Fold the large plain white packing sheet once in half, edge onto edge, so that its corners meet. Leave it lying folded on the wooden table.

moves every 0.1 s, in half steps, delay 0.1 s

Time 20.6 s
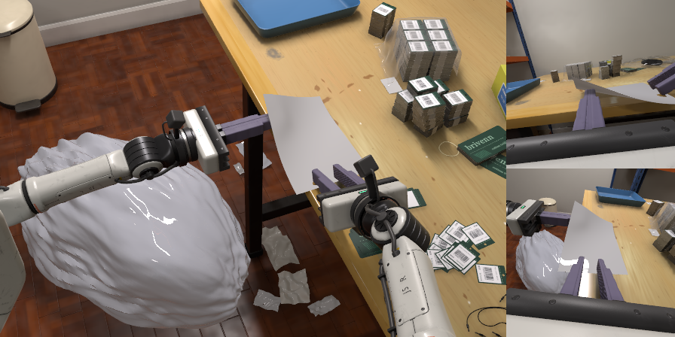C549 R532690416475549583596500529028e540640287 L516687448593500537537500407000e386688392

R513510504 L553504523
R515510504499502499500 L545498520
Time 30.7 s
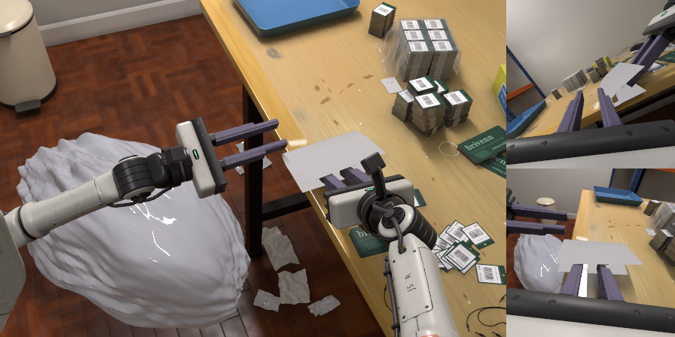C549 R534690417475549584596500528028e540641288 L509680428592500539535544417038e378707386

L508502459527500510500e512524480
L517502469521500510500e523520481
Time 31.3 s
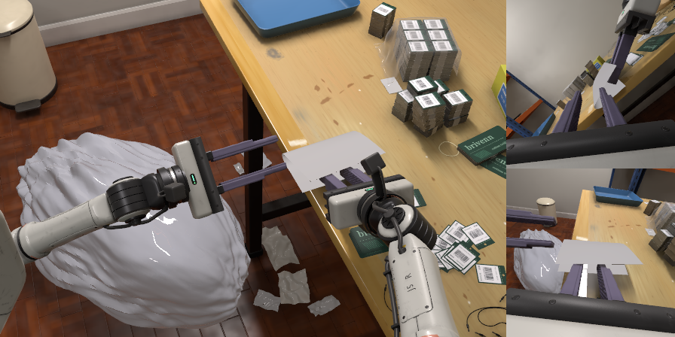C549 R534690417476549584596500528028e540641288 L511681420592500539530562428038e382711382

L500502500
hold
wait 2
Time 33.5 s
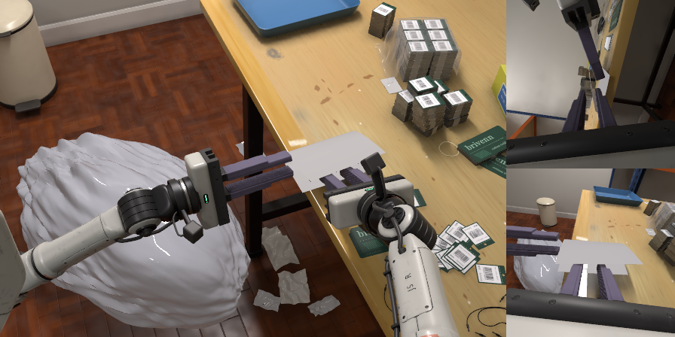C549 R534690417476549584596500528028e540641288 L518684418592500538512595472020e391715375

L573502529
L575502531
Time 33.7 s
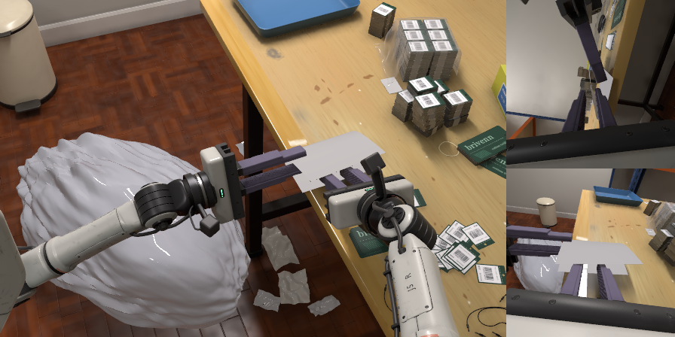C549 R534690417476549584596500528028e540640288 L526684421592500538512595472020e398710375

L573500529
L566502525
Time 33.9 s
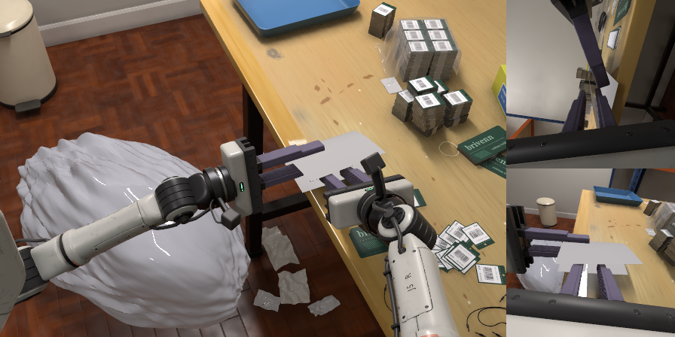C549 R534690417476549584596500528028e540640288 L534684424592500538512595472020e405702375

L555500522497500500500
L531496517487500496500
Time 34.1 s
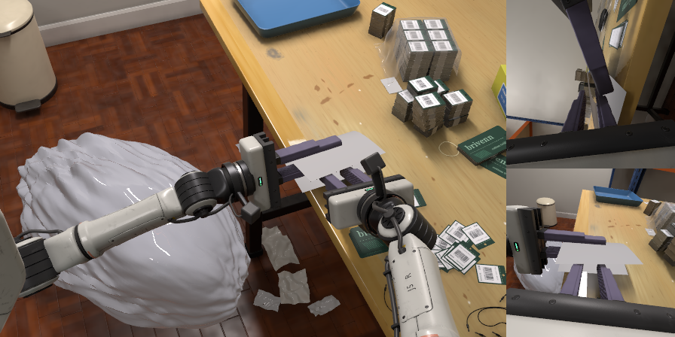C549 R534690417476549584596500528028e540640288 L541685427593500538512595472020e411695374

L508490514475500491500
L500490508469500488500
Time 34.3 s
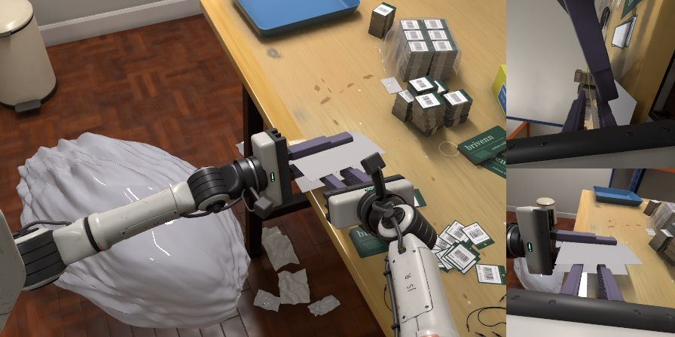C549 R534690417476549584596500528028e540641288 L543684428593500538514593466020e412691374

L500488506468500487500
L499490504468500487500
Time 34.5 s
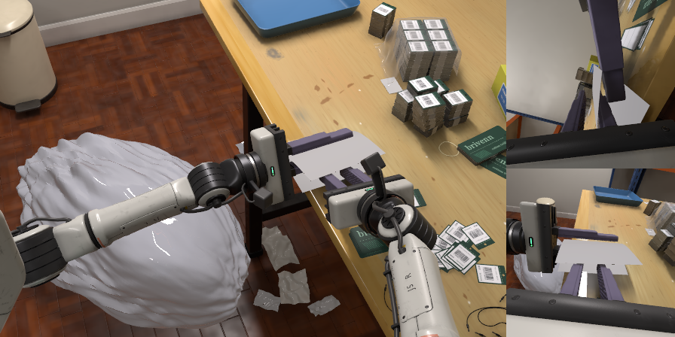C549 R534690417476549584596500528028e540641288 L543682429593500538518588455020e413691374

L497492508469500488500
L499496504482500493500
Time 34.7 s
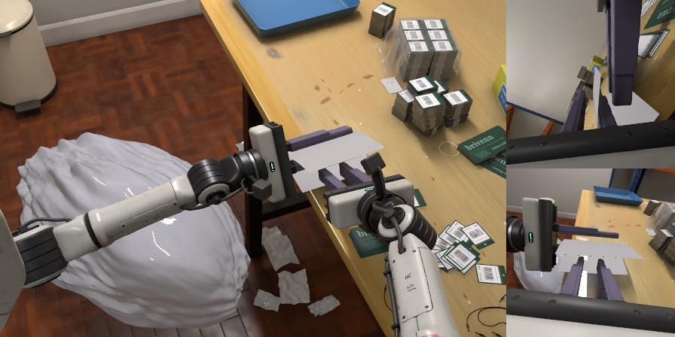C549 R534690417476549584596500528028e540641288 L543681430593500538523580445020e413691374

L500500503
hold
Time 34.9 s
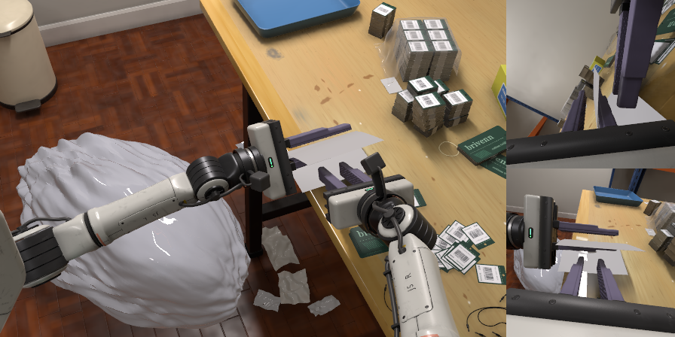C549 R534690417476549584596500528028e540641288 L543680430593500538524577441020e413691373

L501500501500500500480
L500500500
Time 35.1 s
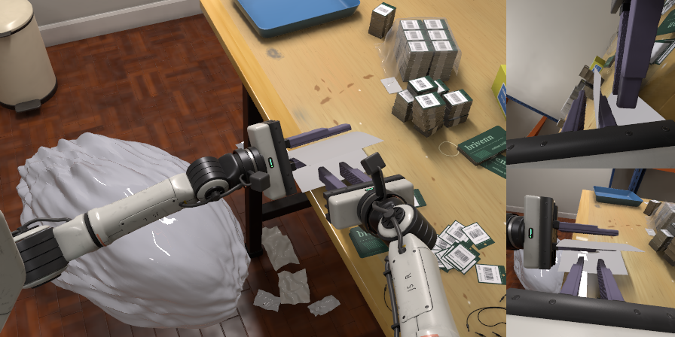C549 R534690417476549584596500528028e540641288 L543681430593500538524577441020e413691374

hold
hold
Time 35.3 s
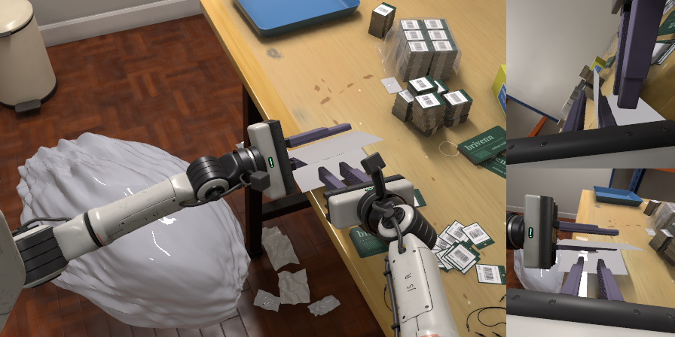C549 R534690417476549584596500528028e540641288 L543680430593500538524577441006e413691374

hold
hold
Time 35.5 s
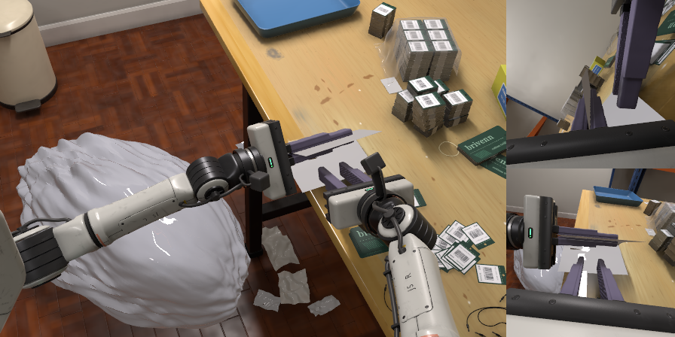C549 R534690417476549584596500528028e540641288 L543680430593500538524577441002e413691374

L497510511487500496500
L494518520476502490500
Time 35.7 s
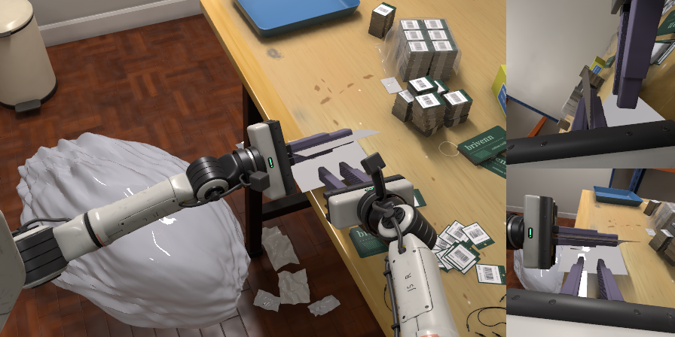C549 R534690417476549584596500528028e540641288 L543681431593500538525574438002e413691374

L494518520476502487500
L496514515478502488500
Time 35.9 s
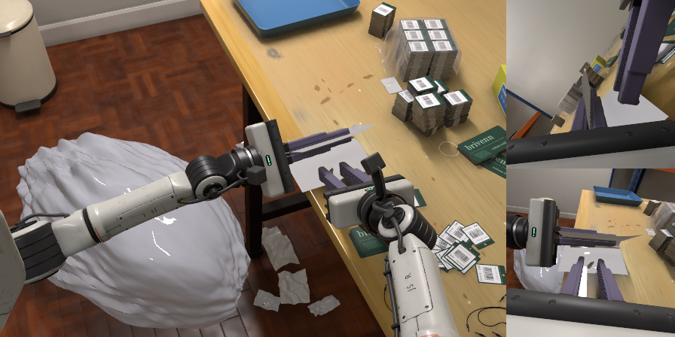C549 R534690417476549584596500528028e540641288 L542683433593499537528567431002e411689376

L497514511477502491500e491460520
L494514514473502490500e493456518
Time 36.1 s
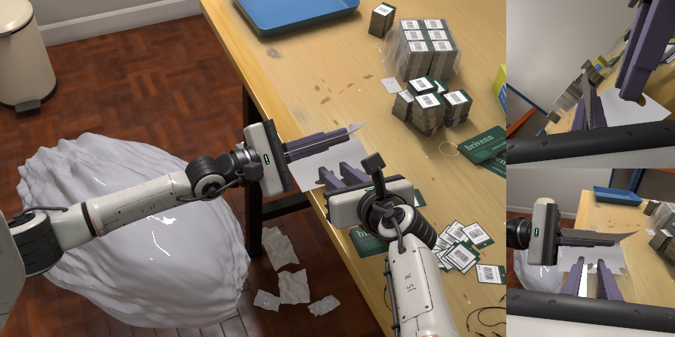C549 R534690417476549584596500528028e540641288 L541684434593498537530560426002e411685378

L493516518469500488500e500466508
L494514514469500488500
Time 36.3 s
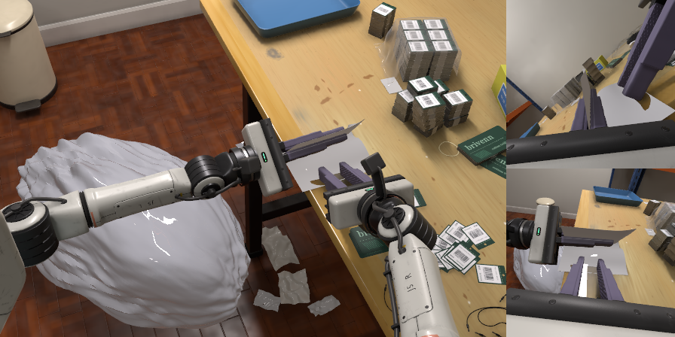C549 R534690417476549584596500528028e540640288 L540686436593498537533550420002e410681379

L497510508472500488500
L500506506482500493500
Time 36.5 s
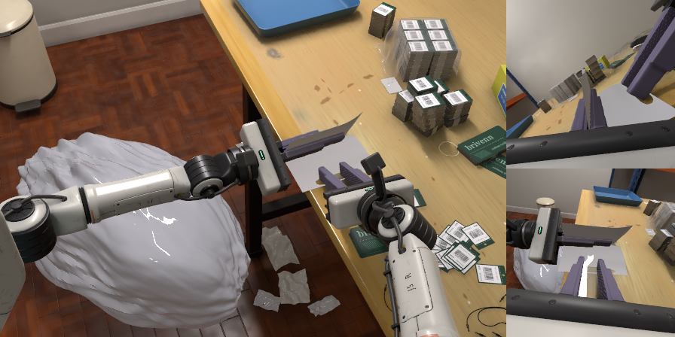C549 R534690417476549584596500528028e540640288 L540687437593497537535539415002e410680379

hold
L501502501
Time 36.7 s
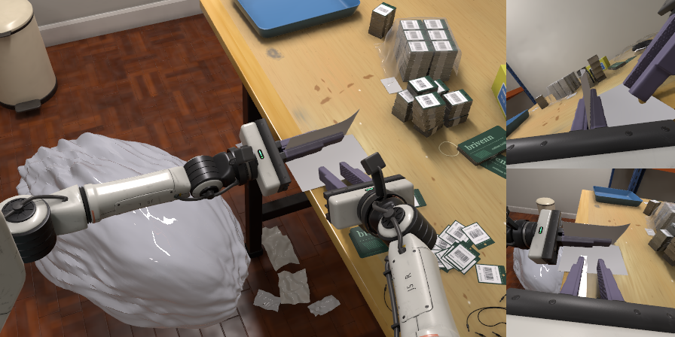C549 R534690417476549584596500528028e540640288 L540687437593497537535536414002e411679379

hold
hold
L501494501
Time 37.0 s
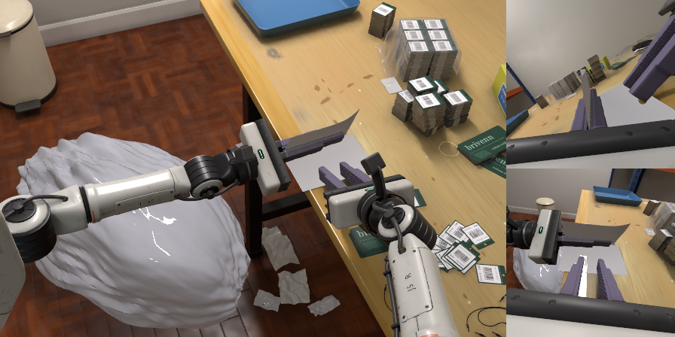C549 R534690417476549584596500528028e540640288 L540687437593498537535536414002e411679379

L503484500499500501500
L509480489501500504500e499514499
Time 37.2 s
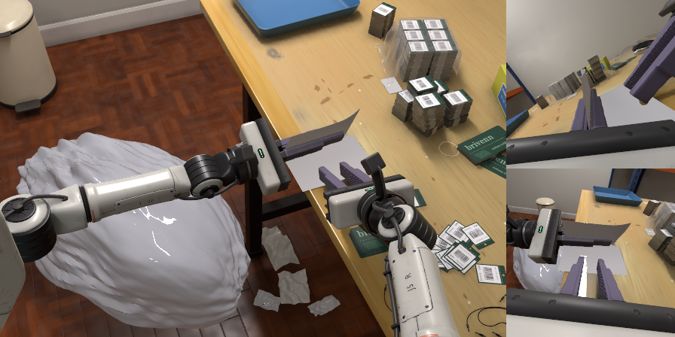C549 R534690417476549584596500528028e540640288 L540685437593498537535536414002e411678379

L509480486506500506500e499534490
L499482501508498506530e503540489
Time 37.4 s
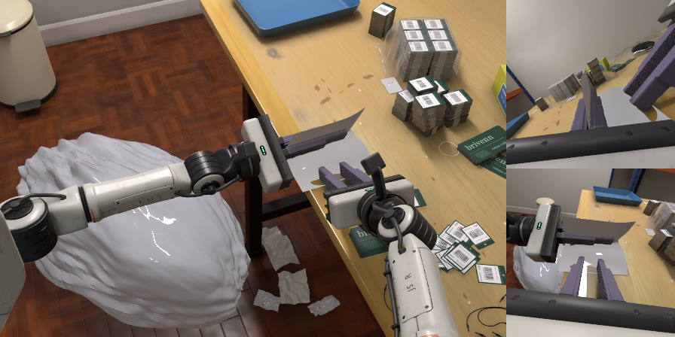C549 R534690417476549584596500528028e540641288 L541683436593500537535539415002e411682378

L494490508e500524492
Le499506499
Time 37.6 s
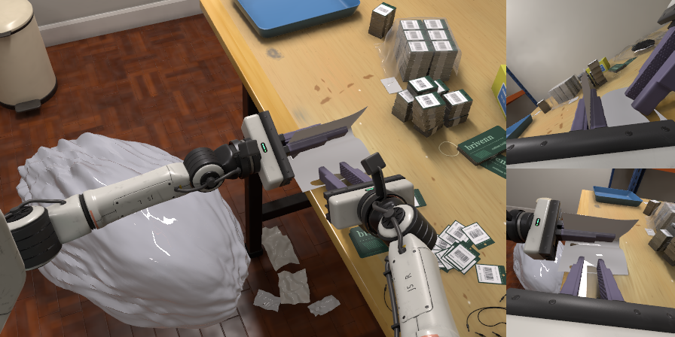C549 R534690417476549584596500528028e540641288 L540682437593500538534541416014e411685377

hold
L500500500
